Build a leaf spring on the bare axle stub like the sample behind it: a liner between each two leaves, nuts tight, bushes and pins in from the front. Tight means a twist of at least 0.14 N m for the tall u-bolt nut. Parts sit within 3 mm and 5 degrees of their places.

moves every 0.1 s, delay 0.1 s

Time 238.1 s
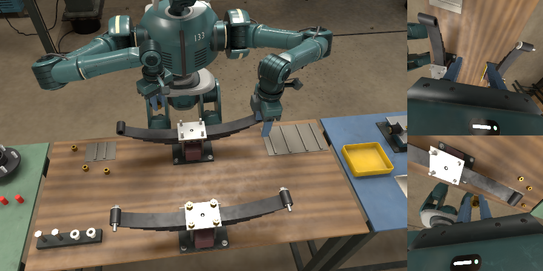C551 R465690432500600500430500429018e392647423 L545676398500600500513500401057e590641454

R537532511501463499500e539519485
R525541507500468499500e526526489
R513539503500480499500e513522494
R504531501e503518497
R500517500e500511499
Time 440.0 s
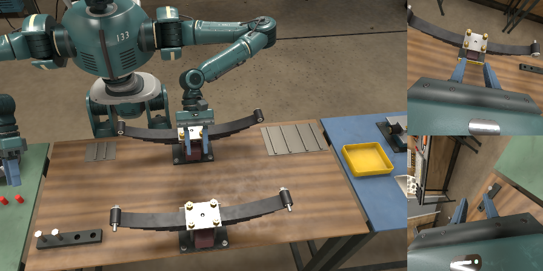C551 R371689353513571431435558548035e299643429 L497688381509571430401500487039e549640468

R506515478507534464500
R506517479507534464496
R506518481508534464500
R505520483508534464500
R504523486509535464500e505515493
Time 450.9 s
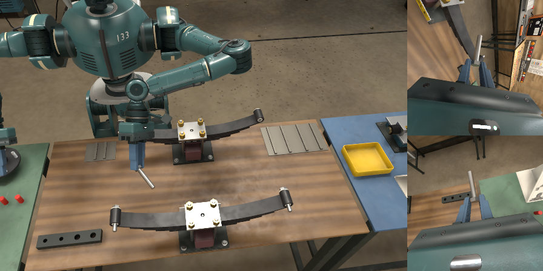C551 R355689363509571430401500487021e290645445 L457683365500571430458436436021e525637431

L547497518501521475500
L547497518501521475500
L547497518501522474500
L547497519502522474500
L545501518502521475500
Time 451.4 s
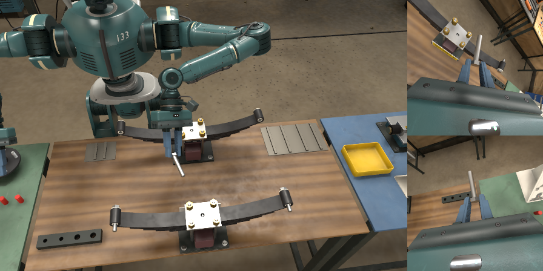C551 R355689363509571430401500487021e290645445 L482681375505571430414467461021e541636452

L540506516502519476500
L527514511501515481500e510510525
L514519505501511487500e504506511
L504514501501506493500
hold
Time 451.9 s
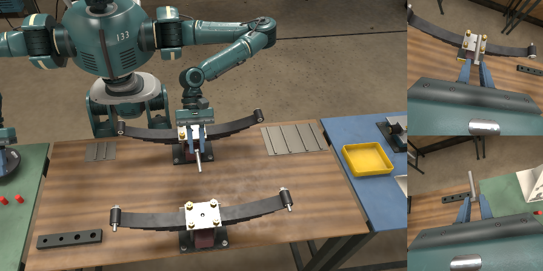C551 R355689363509571430401500487021e290645445 L497687381509571430401499487021e549641468

L500500501
hold
hold
B497503500
B492507500
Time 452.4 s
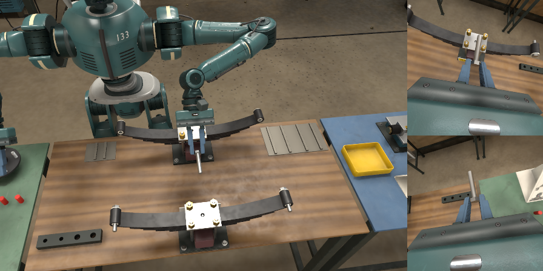C551 R355689363509571430401500487021e290645445 L497688381509571430401500487021e549641468

B486512500
B481516500
B475521500
B471525499
B466528499
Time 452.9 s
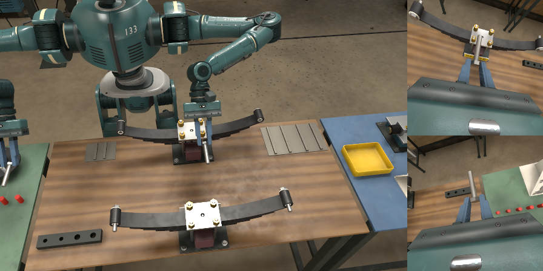C551 R362689373509571430401500487021e295645454 L504688391509571430401500487021e555641477

B463531500
B460534500
B458536500
B455538499
B454539499
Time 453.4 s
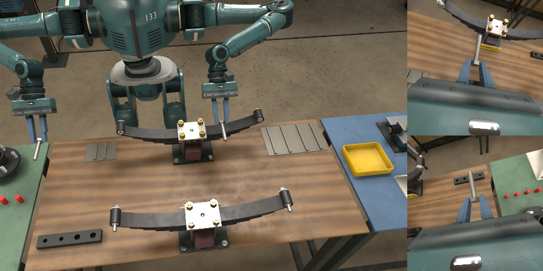C551 R376689396509571430401500487021e310645476 L519688414509571430401500487021e569641498

B454539499
B455538500
B456537500
B458535500
B461533499
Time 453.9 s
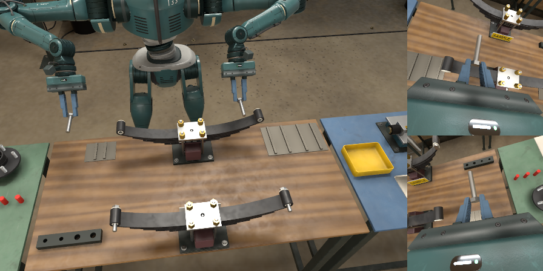C551 R393689422509571430401500488021e327645502 L535688440509571430401500487021e586641525

B464531499
B468528500
B472524500
B477519500
B482515500
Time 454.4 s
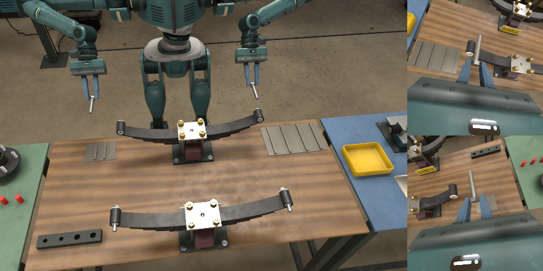C551 R406689442508571430401500488021e340645523 L548688459509571430401500488021e599641545

B488510500
B493506500
hold
hold
hold
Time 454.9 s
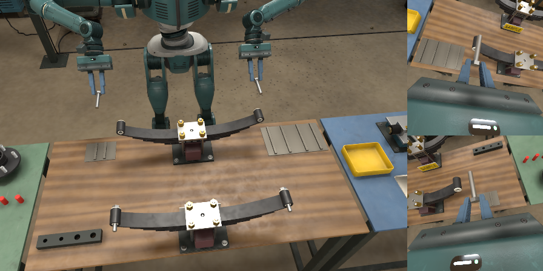C551 R409689446509571430401500488021e344645529 L551688464509571430401500488021e603641551

hold
hold
R500500504 L500500504
R499500507 L499500507
R499500508 L498503507
